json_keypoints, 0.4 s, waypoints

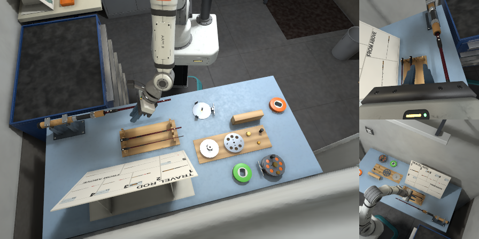R 533 -166 128, 33 -59 -73, -94 -23 -24, 20. Base. Camera 870 23 866, -41 0 -91, -1 100 1
{"arm": {"points": [492.8, -95.2, 216.0, 551.8, -161.8, 133.0, 514.3, -171.0, 123.3]}, "base": [0.0, 0.0, 0.000]}

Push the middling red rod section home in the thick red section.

{"arm": {"points": [549.1, -75.2, 180.4, 600.7, -143.6, 94.0, 562.6, -153.1, 87.9]}, "base": [0.1, 0.0, 0.000]}
